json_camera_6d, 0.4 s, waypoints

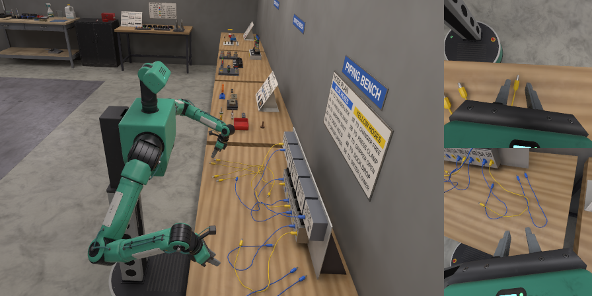R -29 417 1216, 53 57 63, 42 46 -78, 33. L -56 43 2147, -45 74 50, 15 -48 86, 33. Base. Camera 1184, 3 -87 -50
{"right": {"position": [-0.029, 0.417, 1.216], "rotation": [0.735, -0.678, -0.005, 0.422, 0.463, -0.780], "gripper": 0.033}, "left": {"position": [-0.056, 0.043, 2.147], "rotation": [-0.880, -0.463, -0.105, 0.152, -0.484, 0.862], "gripper": 0.033}, "base": [0.000, 0.000, 0.000]}

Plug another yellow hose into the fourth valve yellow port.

{"right": {"position": [-0.028, 0.417, 1.217], "rotation": [0.735, -0.678, -0.005, 0.422, 0.463, -0.780], "gripper": 0.033}, "left": {"position": [-0.052, 0.099, 2.178], "rotation": [-0.878, -0.472, -0.084, 0.177, -0.481, 0.858], "gripper": 0.033}, "base": [0.000, 0.000, 0.000]}
